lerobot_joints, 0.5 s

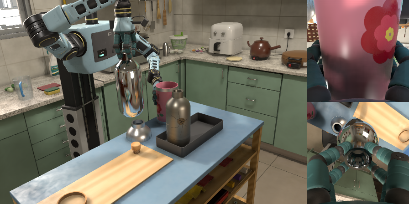R joints 131 59 -102 99 -66 110 -60, 427 -291 418, 0 -1 -100, 21 -98 1, 20, tips 20 -17 130, 19 19 130, -19 21 131, -19 -20 131. L joints 23 54 -68 122 -34 -19 -12, 443 29 123, 67 -69 -26, 72 70 0, 106, tips 19 61 131, 19 -62 131, -19 -64 130, -19 63 131. Torso joints 791. Base. Camera 968 -1138 627, -43 82 -38, 90 44 -5
{"right_j1.pos": 131.2, "right_j2.pos": 59.0, "right_j3.pos": -101.8, "right_j4.pos": 99.0, "right_j5.pos": -65.8, "right_j6.pos": 110.3, "right_j7.pos": -60.0, "right_grip.pos": 18, "right_thumb_x.pos": 19.7, "right_thumb_y.pos": -17.4, "right_thumb_z.pos": 129.8, "right_index_x.pos": 18.6, "right_index_y.pos": 19.3, "right_index_z.pos": 130.4, "right_middle_x.pos": -18.6, "right_middle_y.pos": 21.3, "right_middle_z.pos": 130.8, "right_ring_x.pos": -18.6, "right_ring_y.pos": -20.1, "right_ring_z.pos": 130.9, "left_j1.pos": 23.0, "left_j2.pos": 54.1, "left_j3.pos": -68.4, "left_j4.pos": 122.1, "left_j5.pos": -33.7, "left_j6.pos": -19.5, "left_j7.pos": -11.6, "left_grip.pos": 95, "left_thumb_x.pos": 18.6, "left_thumb_y.pos": 60.7, "left_thumb_z.pos": 131.3, "left_index_x.pos": 18.6, "left_index_y.pos": -61.6, "left_index_z.pos": 131.3, "left_middle_x.pos": -18.6, "left_middle_y.pos": -64.5, "left_middle_z.pos": 130.3, "left_ring_x.pos": -18.6, "left_ring_y.pos": 62.6, "left_ring_z.pos": 130.5, "t1.pos": 791.5, "forward.pos": 0.0, "left.pos": 0.0, "turn_left.pos": 0.0}

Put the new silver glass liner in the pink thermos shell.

{"right_j1.pos": 129.5, "right_j2.pos": 33.7, "right_j3.pos": -96.8, "right_j4.pos": 89.6, "right_j5.pos": -57.2, "right_j6.pos": 105.0, "right_j7.pos": -51.9, "right_grip.pos": 5, "right_thumb_x.pos": 18.5, "right_thumb_y.pos": 2.6, "right_thumb_z.pos": 121.0, "right_index_x.pos": 18.6, "right_index_y.pos": -13.3, "right_index_z.pos": 113.5, "right_middle_x.pos": -18.6, "right_middle_y.pos": -12.6, "right_middle_z.pos": 113.4, "right_ring_x.pos": -18.6, "right_ring_y.pos": 13.6, "right_ring_z.pos": 113.1, "left_j1.pos": 22.7, "left_j2.pos": 54.1, "left_j3.pos": -68.2, "left_j4.pos": 122.0, "left_j5.pos": -33.9, "left_j6.pos": -19.2, "left_j7.pos": -11.3, "left_grip.pos": 82, "left_thumb_x.pos": 18.6, "left_thumb_y.pos": 27.7, "left_thumb_z.pos": 134.3, "left_index_x.pos": 19.6, "left_index_y.pos": -22.6, "left_index_z.pos": 134.4, "left_middle_x.pos": -18.1, "left_middle_y.pos": -17.0, "left_middle_z.pos": 133.3, "left_ring_x.pos": -17.6, "left_ring_y.pos": 26.6, "left_ring_z.pos": 133.6, "t1.pos": 792.2, "forward.pos": 0.0, "left.pos": 0.0, "turn_left.pos": 0.0}
